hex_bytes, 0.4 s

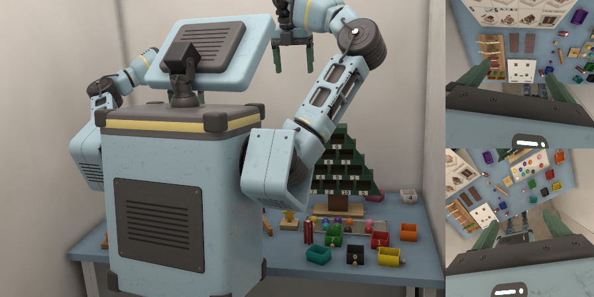R 194 193 1412, 6 99 10, 87 0 -50, 88. L -158 351 1715, 0 100 0, 89 0 -46, 110. Base. Camera 765, -2 28 96, 100 8 0

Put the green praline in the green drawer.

8E58F2C177E48938C44DB800800800800800800000800800800
